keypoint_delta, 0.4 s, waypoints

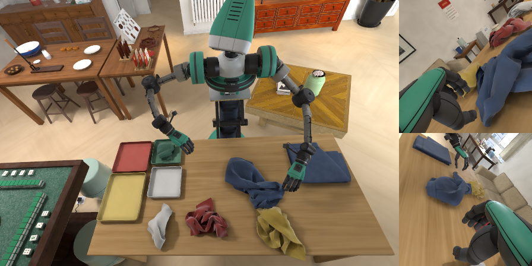R -158 915 611, 15 99 -9, 85 -17 -50, 48, tips 15 15 124, 21 78 126, 4 79 125, -12 79 121, -28 80 110. L 370 1030 415, -24 91 -34, 53 42 74, 38, tips 15 -21 125, 22 -73 126, 4 -75 126, -14 -72 123, -29 -74 110. Base. Camera 1108, -7 79 61, 100 9 0

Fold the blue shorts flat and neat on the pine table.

R500500500504500498496501502t500499500m500500500r500501500l500500500 L500500500504503505496497495t500504499i499496499m500498499r501495499l502495499 B500500500
